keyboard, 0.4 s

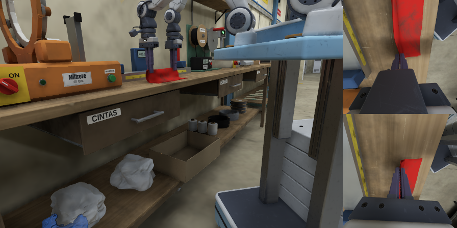R 12 43 1066, 0 100 0, 81 0 -58, 2. L -96 44 916, 0 100 0, 81 0 -58, 2. Camera 707, -1 26 96, 100 3 0

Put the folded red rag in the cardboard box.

R> d32 r46 s23 x2 L> d33 r45 s23 x2
